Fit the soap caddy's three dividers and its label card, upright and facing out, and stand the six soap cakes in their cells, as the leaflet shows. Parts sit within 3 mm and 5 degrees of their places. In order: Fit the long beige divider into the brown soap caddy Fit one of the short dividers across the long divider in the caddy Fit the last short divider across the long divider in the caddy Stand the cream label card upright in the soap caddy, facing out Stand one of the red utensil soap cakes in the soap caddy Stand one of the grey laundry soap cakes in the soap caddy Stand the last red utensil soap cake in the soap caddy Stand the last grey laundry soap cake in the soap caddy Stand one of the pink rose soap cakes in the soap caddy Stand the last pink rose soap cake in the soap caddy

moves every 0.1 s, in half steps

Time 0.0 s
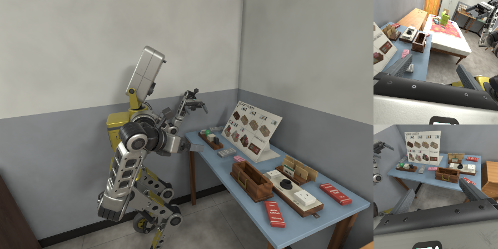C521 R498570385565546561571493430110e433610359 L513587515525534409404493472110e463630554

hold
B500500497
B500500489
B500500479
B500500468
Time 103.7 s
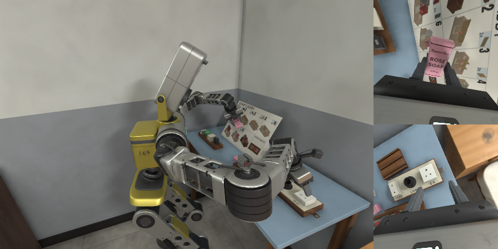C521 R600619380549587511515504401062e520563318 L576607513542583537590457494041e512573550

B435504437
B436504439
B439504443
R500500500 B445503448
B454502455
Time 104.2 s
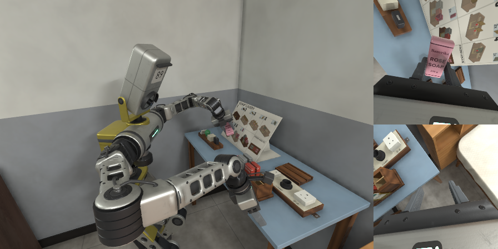C521 R547618351550586499491504401062e460563310 L556607486550582526586457472041e503573539

B464501465
R504502502 L502502502 B476501476
B488500487
R504502502 L502502502
hold
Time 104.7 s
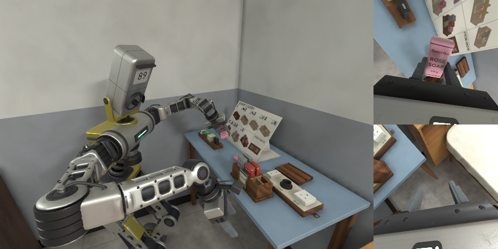C521 R529619345550586495483504402062e440563311 L549607479552583522583457465041e500573535

hold
L498498502
hold
hold
L500502500
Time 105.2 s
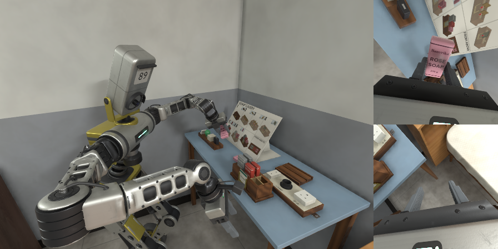C521 R529619345550587495483504402062e440563311 L549607479552583522583457465041e500573536

L498512496494494504500
L496528488486486510500
L495550478475474517500
L491572470465464525500
L489588462457456531500
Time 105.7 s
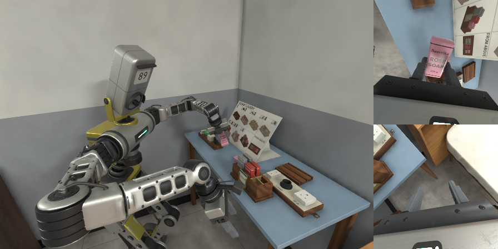C521 R529619345550587495483504402062e440563311 L547620474534593513594466494041e502577534

L487592458455452531500
L489592458455454531500
L491588460457456529500
L493580468465466523500e492530506
L495572478475476515500
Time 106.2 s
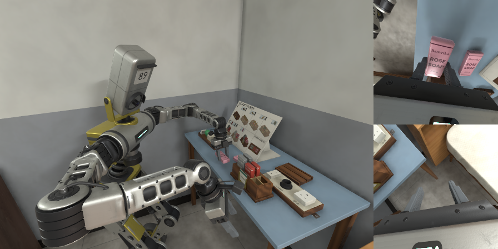C521 R529619345550587495483504402062e440563311 L545643464509599486593497537041e502587533

L496556490488488508500
L498542496
L500526500
L500514500
L500506500
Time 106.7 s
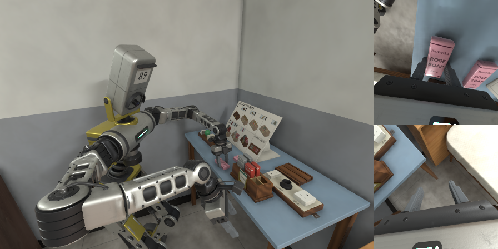C521 R529619345550587495483504402062e440563311 L544652463508598483591500541041e501591533

L500502500
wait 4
L502498500
hold
hold
hold
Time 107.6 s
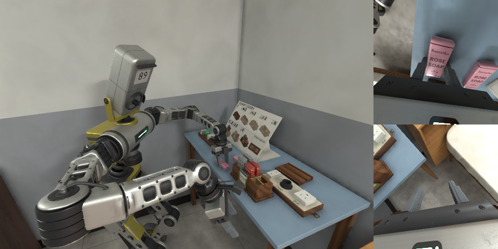C521 R529619345550587495483504402062e440563311 L545652463508598483591500541041e501591533

L500500500500500500521
hold
hold
L500500500
L498498502496500500500
L496496510492500498500
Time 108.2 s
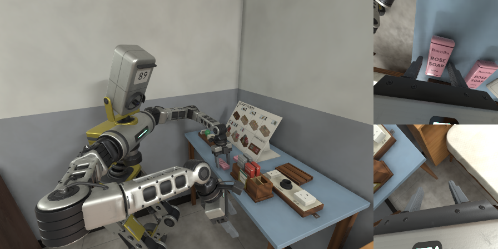C521 R529619345550587495483504402062e440563311 L544652463508598482591500540062e501591533

L491496520484500493500
L487494528476500489500
L485494534472500487500
L483496537468500485500
L485500536470500487500
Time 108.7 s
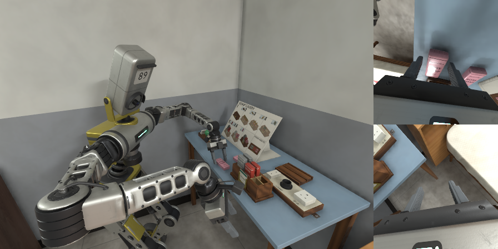C521 R529619345550587495483504402062e440563311 L541651471517591461591500540062e487589547

L487502532476500489500
L491502522482500491500
L493504516486500496500
L496504510492500498500
hold
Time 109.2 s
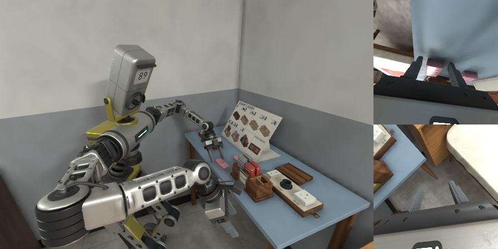C521 R529619345550587495483504402062e440563311 L539651476523582448591500541062e477585553

hold
hold
L500500500500500500467
hold
hold
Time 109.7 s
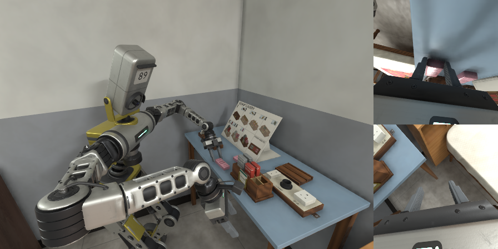C521 R529619345550587495483504402062e440563311 L539652476523582448591500540041e476585553

hold
L500496500
L500488500
L502468500
L504442500502502498500
L512418496508510496500
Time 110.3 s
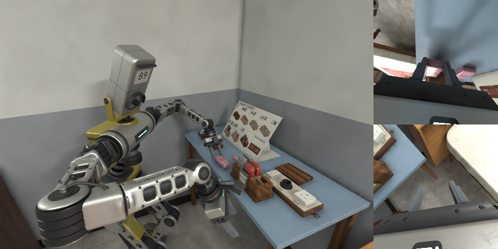C521 R529619345550587495483504402062e440563311 L539645477523582448592499540041e476584554

L524402495518518493500
L536394489526528489500
L547392481534534487500e577496454
L551396472540538485500e596484435
L555398464545542483500e601470421
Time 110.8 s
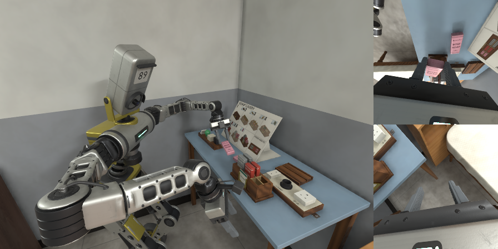C521 R529619345550587495483504402062e440563311 L549617473520592466598483512041e491582544

L557404456547546481500
L560410446549548480500
L560422434551550480500
L563432422553552480500
L561448410555554478500
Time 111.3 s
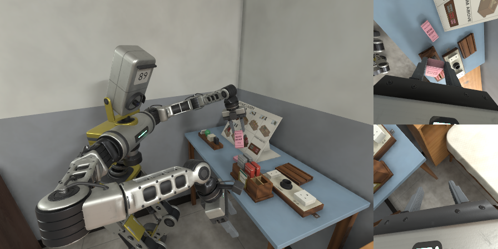C521 R529619345550587495483504402062e440563311 L564595457528596498587473458041e513569515

L557462400555554478500
L555478394553552478500
L552494388549550480500
L548508385547548479500e494486368
L544518385545546481500e484496365
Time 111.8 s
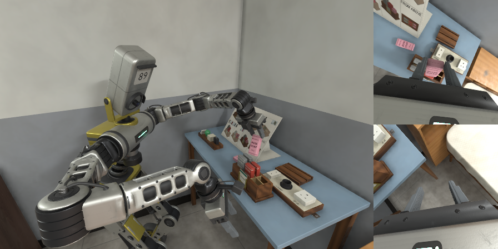C521 R529619345550587495483504402062e440563311 L578590429550583523553491416041e516560478

L535534395539540483500
L527552413530532487500
L518564443520522491500
L509572474510512494500
L502568494
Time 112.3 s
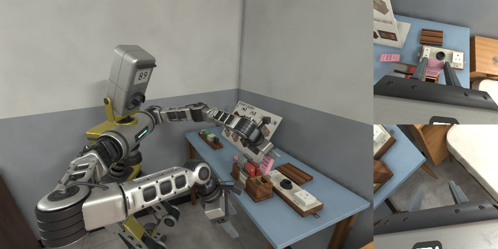C521 R529619345550587495483504402062e440563311 L584603410565571528531509405041e512567457

L500550502
L498528502
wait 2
L500500500
hold
L500502500
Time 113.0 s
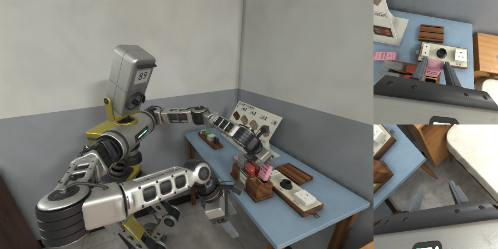C521 R529619345550587495483504402062e440563311 L584610410565571528531509405041e513571459

L498506500502500498500
L496510500502500496500
L500510498
L504508498
L504506496
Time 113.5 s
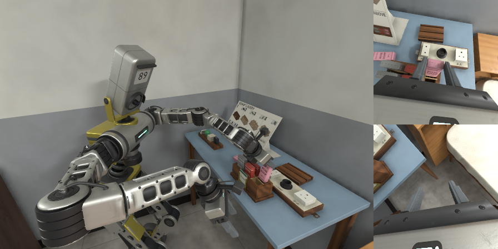C521 R529619345550587495483504402062e440563311 L584612410566570528531509405041e513572458

L500506498500500496500
L496506502500502494500
L494508502498502494500
L494508504498500496500
L496504502
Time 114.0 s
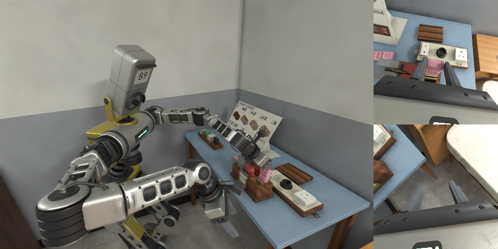C521 R529619345550587495483504402062e440563311 L583614410569567527530507405041e514573461

hold
hold
L496504498500500494500
L492510498500500488500
L488520500503502484500e504504510
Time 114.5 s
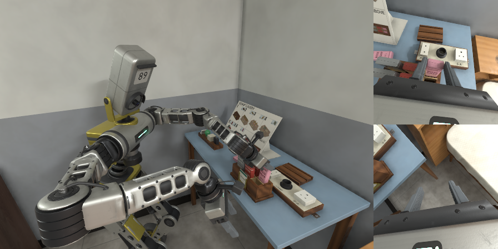C521 R529619345550587495483504402062e440563311 L582616410572564528531506405041e514574461

L486526500503502482500e504508506
L488530500502500488500e500510502
L494532500500500494500e500514500
L498524500500500498500
L498516500
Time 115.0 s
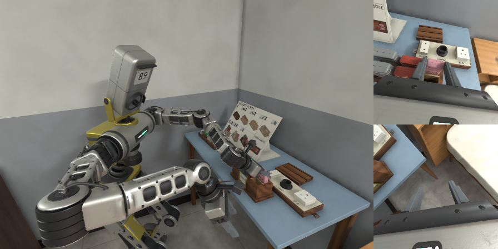C521 R529618345550587495483504402062e440563311 L579623410578556528531505405041e515576462

L500510500
L500504500
hold
hold
L500498500500500500514
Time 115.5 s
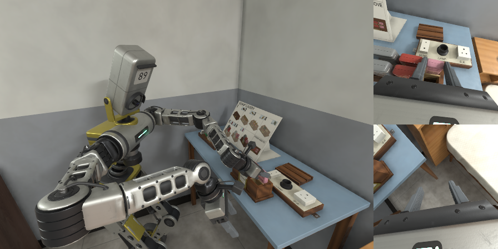C521 R529619345550587495483504402062e440563311 L579624410578557528531505405041e515577462

L500498500500500500506
hold
hold
L500498500
L500494500
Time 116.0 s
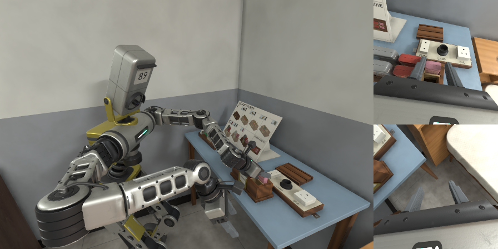C521 R529619345550587495483504402062e440563311 L579624410578557528531505405047e515577462

L496480500
L488464502498498500500
L479454515490490504500
L475452537476478507500
L478456565464464513500
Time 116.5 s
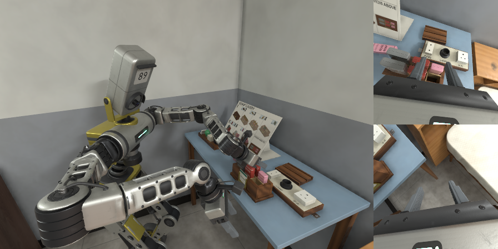C521 R529619345550587495483504402062e440563311 L575613416572563529541495409047e516572467

L483466588453454519500
L485478598447448520500
L485488602443446520500
L485498600443444520500e496510610
L485508600445444522500
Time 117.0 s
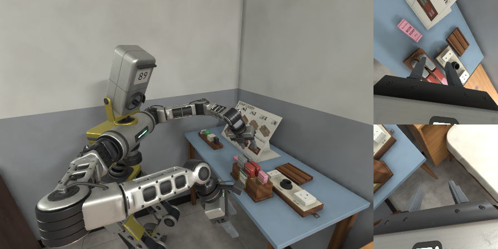C521 R529619345550587495483504402062e440563311 L571609441546587520580469449047e518572493

L485518598445446522500
L487526596443446520500
L487534596445446520500
L489542594445448520500
L489552592445448520500
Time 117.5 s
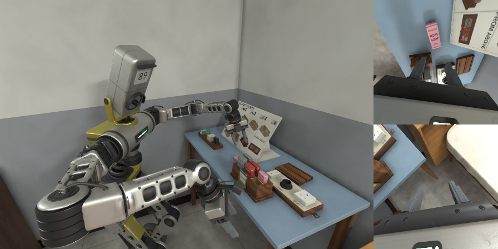C521 R529619345550587495483504402062e440563311 L568618467525596488597476510047e509582523

L489558590447450520500
L491564580451454518500
L494568566460462515500
L497562546474474509500e457510539
L499548526486486506500
